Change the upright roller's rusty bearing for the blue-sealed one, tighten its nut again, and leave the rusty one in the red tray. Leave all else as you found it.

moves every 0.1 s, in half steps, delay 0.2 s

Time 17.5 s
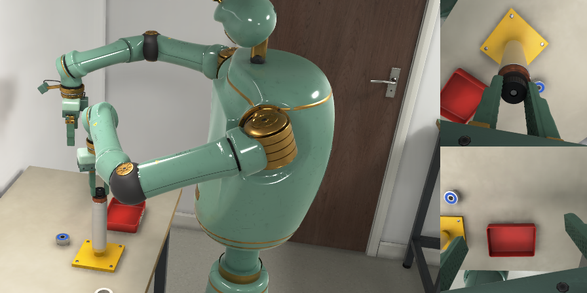C526 R408700657499600500488500599110e460640707 L438713599500600501416501446025e465663532

L503502501500382500500
L503500501499380498500
L503500501499380498500
L503500501500380500500
L503500501500382500500e496480500
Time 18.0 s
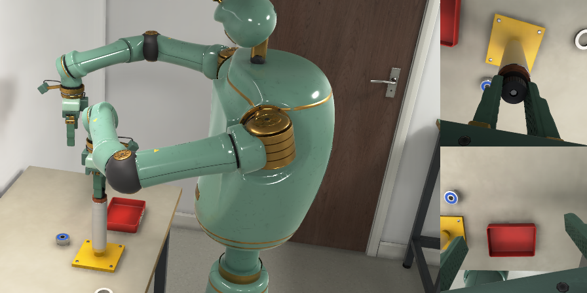C526 R408700656499600500488500599110e460640707 L438713599500600500514501401025e463655531

L503500501499382498500
L503500501500380500500
L504500503500382500500
L504500503500382500500
L502500504500380500500
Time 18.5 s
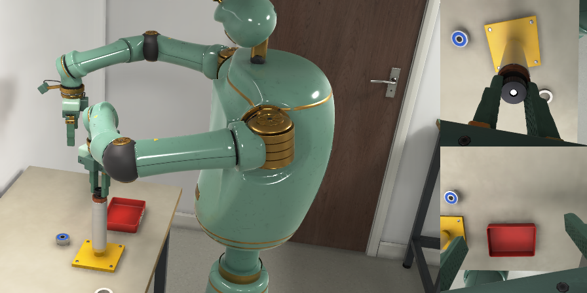C526 R408700656499600500488500599110e460640707 L438713599499600500591501459025e462650531

L503500501500382500500
L503500501502380499500
L503500501502380499500
L501500502500382500500
L501500502500382500500
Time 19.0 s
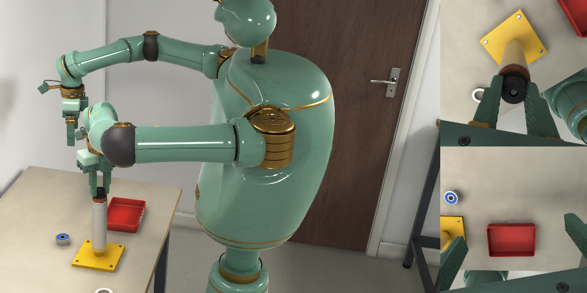C526 R408700657499600500488500599110e460640707 L438713599500600500576501565025e461641532

L501500502500380500500
L501500502500380500500
L503500501500382500500
L503500501500382500500
L503500501500382500500
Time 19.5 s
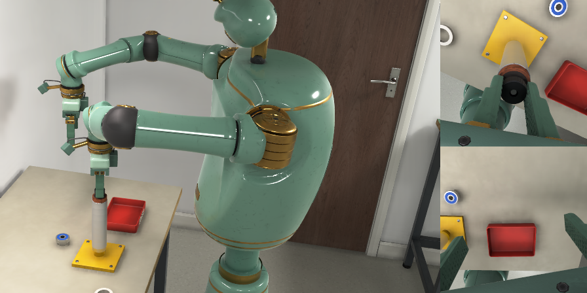C526 R408700656499600500488500599110e460640707 L438713599500600500463501593025e461631536

L503500501500380500500
L501500502500404500500
L501500502500452500500
hold
hold
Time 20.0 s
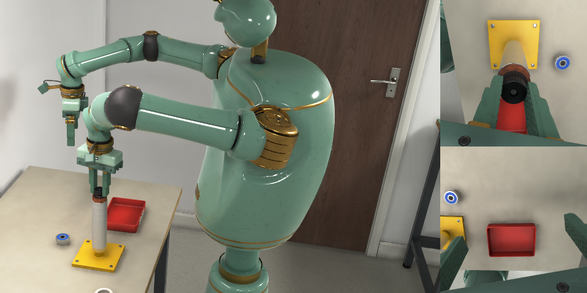C526 R408700656499600500488500599110e460640707 L438713599501600500405501532025e461624539

L503500501500500500514
L503500501500500500513
hold
hold
L500500500500506500500
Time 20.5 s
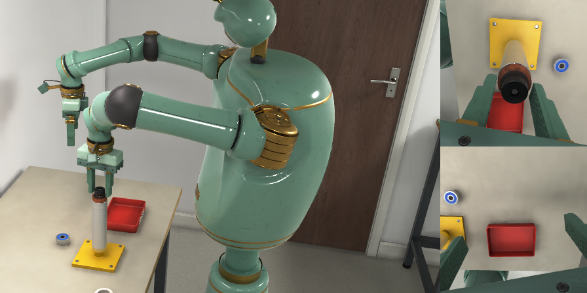C526 R408700657499600500488500599110e460640707 L438713599501600500405501530038e461623540

L500500500500546500500
L500498500500592500500
L499498498501616502500
L499500498501618502500
L502502499500618500500
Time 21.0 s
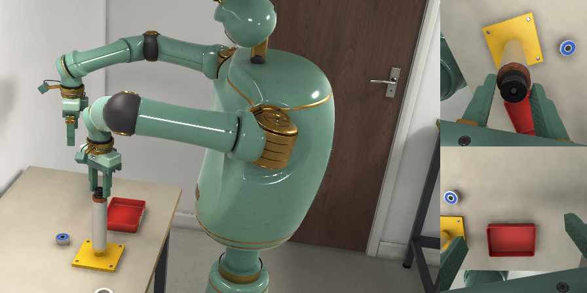C526 R408700657499600500488500599110e460640707 L438713599501600500428501569038e461626538

L503500501499620498500
L502500499500620500500
L502500499500618500500
L502500499500618500500
L500500500500618500500
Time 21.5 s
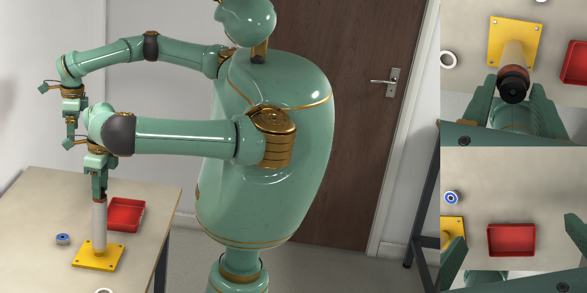C526 R408700657499600500488500599110e460640707 L438713599500600500542500591038e461638533

L500500500500618500500
L502498499500618500500
L502498499501618502500
L503498501501620502500
L502500499500620500500
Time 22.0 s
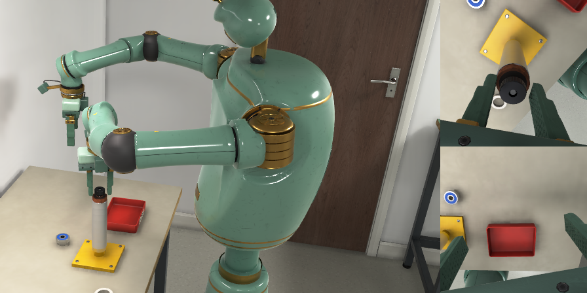C526 R408700657499600500488500599110e460640707 L438713599500600500600500502038e461646531

L500500500500618500500
L500500500501620502500
L500500500501618502500
L502500499498618501500
L502498499498620501500
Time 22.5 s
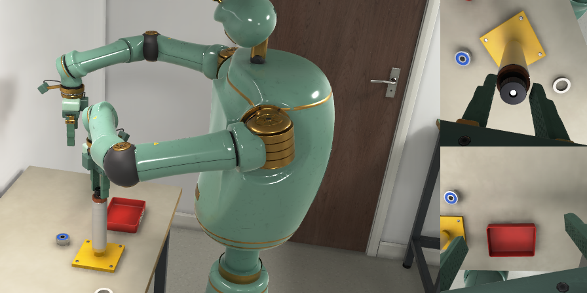C526 R408700657499600500488500599110e460640707 L438713599500600501554501416038e462652531

L501498502500618500500
L501500502500618500500
L500500500500618500500
L502500499500614500462e511532504
L502502499500574500500
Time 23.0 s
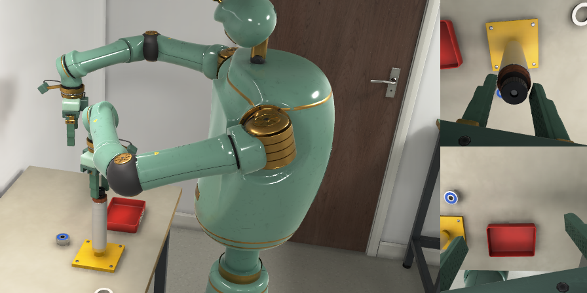C526 R408700657499600500488500599110e460640707 L438713599500600500447500415038e464659531

hold
hold
L503500501502494499500
L503500501500454500500
L503500501500408500500
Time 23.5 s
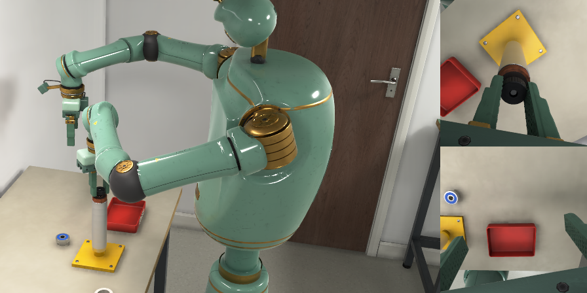C526 R408700657499600500488500599110e460640707 L438713599500600500416500446025e465663532

L503500501500386500500
L503500501500380500500
L501500502500380500500
L501500502500380500500
L503500501500382500500
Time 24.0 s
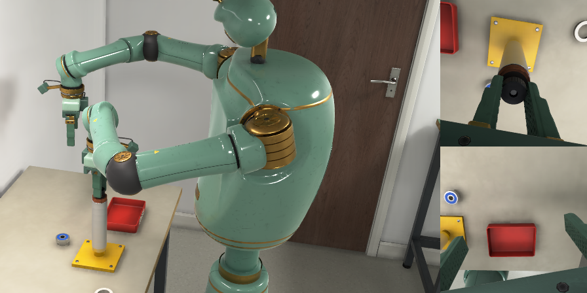C526 R408700656499600500488500599110e460640707 L438713599500600500491500400025e464658531

L503500501500382500500
L503500501500380500500
L503500501500382500500e496480502
L503500501500382500500
L502500499500382500500
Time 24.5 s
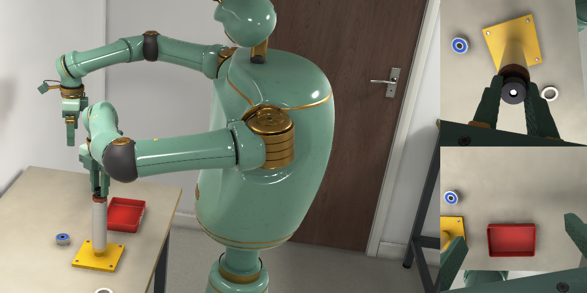C526 R408700657499600500488500599110e460640707 L438713599500600500591500459025e462649531

L502500499500380500500
L502500499500382500500
L502500499500382500500
L502500499500382500500
L503500501500380500500
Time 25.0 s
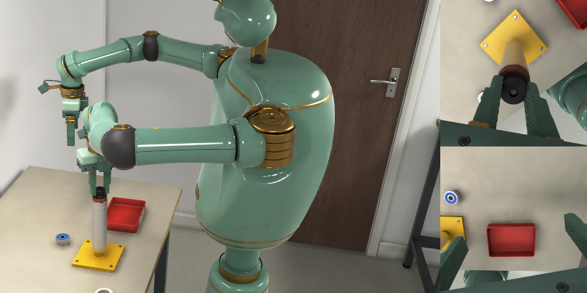C526 R408700657499600500488500599110e460640707 L438713599500600500583500555025e461643532

L503500501500382500500
L503500501500382500500
L503500501500382500500
L503500501500382500500
L503500501500380500500
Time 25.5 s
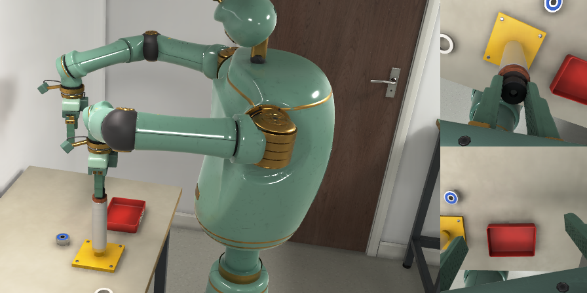C526 R408700656499600500488500599110e460640707 L438713599500600500486500599025e461634534

L503500501500382500500
L503500501500388500500
L503500501500426500500
hold
L501500502500496500500
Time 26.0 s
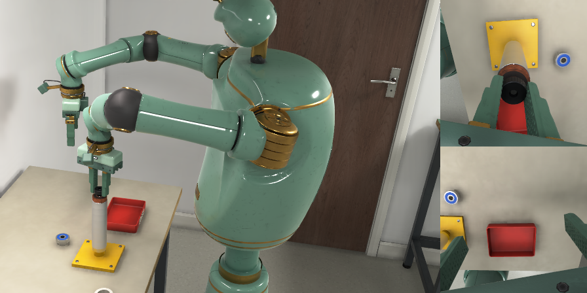C526 R408700656499600500488500599110e460640707 L438713598500600500406500535025e461624539

hold
L501500502500502500515
L501500502500502500513
hold
hold
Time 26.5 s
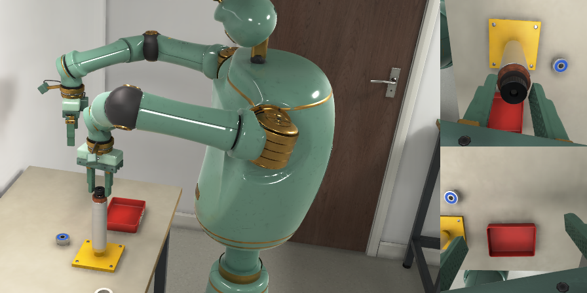C526 R408700657499600500488500599110e460640707 L438713599500600500405500530038e461624539

L502500499500506500500
L502500499500546500500
L499498498500592500500
L499498498500614500500
L500498500500618500500
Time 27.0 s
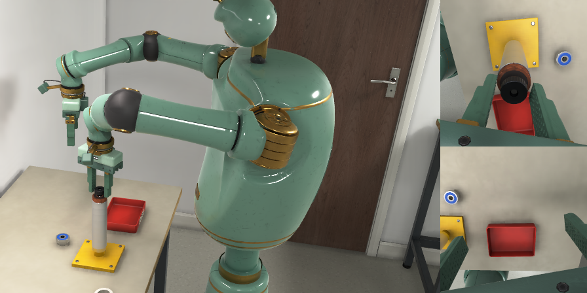C526 R408700657499600500488500599110e460640707 L438713599500600500421500561038e461627537

L501500502500620500500
L503500501500618500500
L502500499500618500500
L501500497500618500500
L502500499500618500500
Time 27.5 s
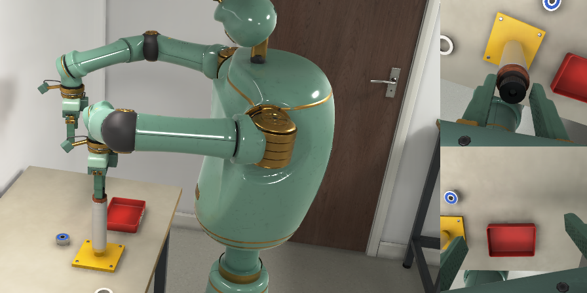C526 R408700657499600500488500599110e460640707 L438713599500600500510500600038e461634534

L502500499500618500500
L500500500500620500500
L501500502500618500500
L503500501500618500500
L502500499499618503500
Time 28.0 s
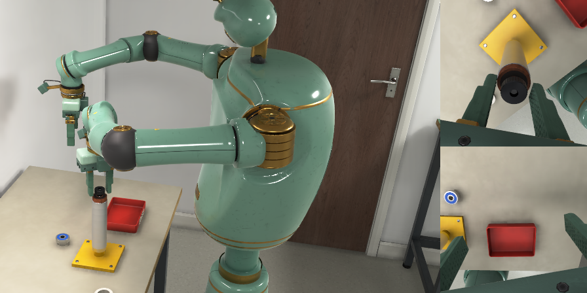C526 R408700657499600500488500599110e460640707 L438713599500600500594500534038e461643531

L500500500499618503500
L500500500500618500500
L502500499500618500500
L502500499500620500500
L502500499500618500500
